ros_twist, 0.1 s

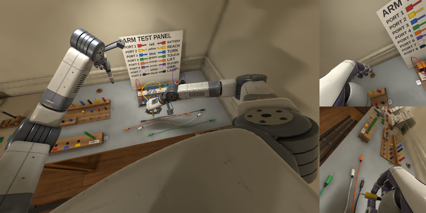R 444 -156 106, 2 3 -100, 43 90 4, 2, tips 18 34 107, 18 56 108, 7 45 63, -10 42 56, -22 42 50. L 625 -13 356, 0 0 -100, -100 0 0, 96, tips 15 12 123, 21 -106 124, 4 -106 125, -13 -107 122, -28 -104 102. Base. Camera 112 -32 741, 48 -25 -84, -46 -89 0

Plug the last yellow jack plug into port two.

right_twist: {linear: {x: 0.143, y: -0.062, z: 0.143}, angular: {x: -0.37, y: -0.84, z: 0.01}}
right_gripper: {position: 0.000}
right_thumb: {thumb_x: 0.000, thumb_y: 0.000, thumb_z: 0.000}
right_index: {index_x: 0.000, index_y: 0.000, index_z: 0.000}
right_middle: {middle_x: 0.000, middle_y: 0.000, middle_z: 0.000}
right_ring: {ring_x: 0.000, ring_y: 0.000, ring_z: 0.000}
right_little: {little_x: 0.000, little_y: 0.000, little_z: 0.000}
left_twist: {linear: {x: 0.000, y: 0.000, z: 0.000}, angular: {x: 0.00, y: 0.00, z: 0.00}}
left_gripper: {position: 0.096}
left_thumb: {thumb_x: 0.000, thumb_y: 0.000, thumb_z: 0.000}
left_index: {index_x: 0.000, index_y: 0.000, index_z: 0.000}
left_middle: {middle_x: 0.000, middle_y: 0.000, middle_z: 0.000}
left_ring: {ring_x: 0.000, ring_y: 0.000, ring_z: 0.000}
left_little: {little_x: 0.000, little_y: 0.000, little_z: 0.000}
cmd_vel: {linear: {x: 0.000, y: 0.000}, angular: {z: 0.00}}
